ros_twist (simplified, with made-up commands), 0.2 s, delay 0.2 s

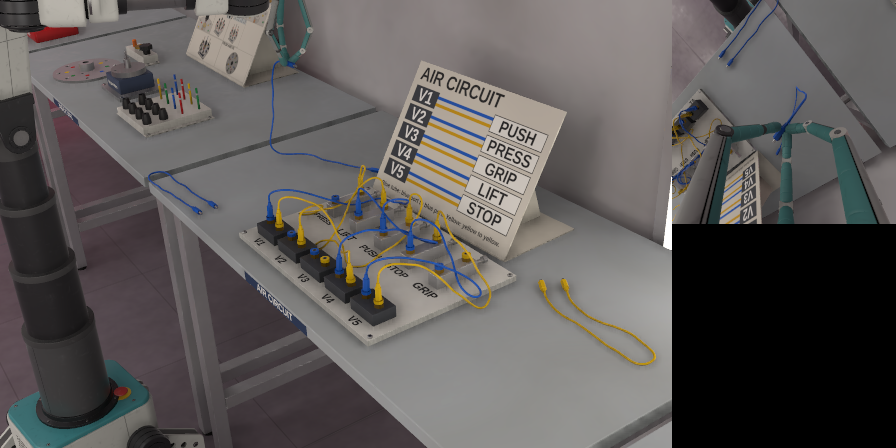R 616 -148 252, -12 -5 -99, 97 20 -13, 5, tips 0 -11 198, 6 6 197, -3 7 197. Base. Camera -545 -1766 902, 54 69 -48, 76 -64 -7

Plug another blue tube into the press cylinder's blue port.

twist: {linear: {x: -0.071, y: 0.174, z: 0.151}, angular: {x: 0.25, y: 0.11, z: 0.00}}
gripper: {position: 0.014}
thumb: {thumb_x: 0.000, thumb_y: 0.000, thumb_z: 0.000}
index: {index_x: 0.000, index_y: 0.000, index_z: 0.000}
middle: {middle_x: 0.000, middle_y: 0.000, middle_z: 0.000}
cmd_vel: {linear: {x: 0.000, y: 0.000}, angular: {z: 0.00}}
